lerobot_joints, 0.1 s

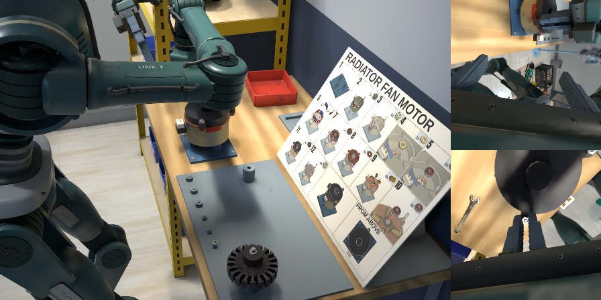R joints 81 1 -85 93 -99 95 -51, 370 86 125, 0 0 -100, -62 -79 0, 9. L joints 127 113 -131 134 -59 63 -172, 289 247 178, 19 -79 -59, -24 -62 75, 110. Torso joints 430. Base. Camera 139 -965 711, 24 78 -57, 96 -29 1
{"right_j1.pos": 80.9, "right_j2.pos": 0.6, "right_j3.pos": -84.9, "right_j4.pos": 92.7, "right_j5.pos": -98.9, "right_j6.pos": 95.5, "right_j7.pos": -50.5, "right_grip.pos": 9, "left_j1.pos": 127.4, "left_j2.pos": 113.4, "left_j3.pos": -131.3, "left_j4.pos": 134.0, "left_j5.pos": -59.4, "left_j6.pos": 63.4, "left_j7.pos": -172.4, "left_grip.pos": 100, "t1.pos": 430.1, "forward.pos": 0.0, "left.pos": 0.0, "turn_left.pos": 0.0}

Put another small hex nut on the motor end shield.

{"right_j1.pos": 80.6, "right_j2.pos": 0.7, "right_j3.pos": -84.7, "right_j4.pos": 92.9, "right_j5.pos": -99.3, "right_j6.pos": 95.6, "right_j7.pos": -42.9, "right_grip.pos": 6, "left_j1.pos": 127.4, "left_j2.pos": 113.4, "left_j3.pos": -131.3, "left_j4.pos": 134.0, "left_j5.pos": -59.4, "left_j6.pos": 63.4, "left_j7.pos": -172.4, "left_grip.pos": 100, "t1.pos": 430.1, "forward.pos": -0.1, "left.pos": 0.1, "turn_left.pos": 0.0}
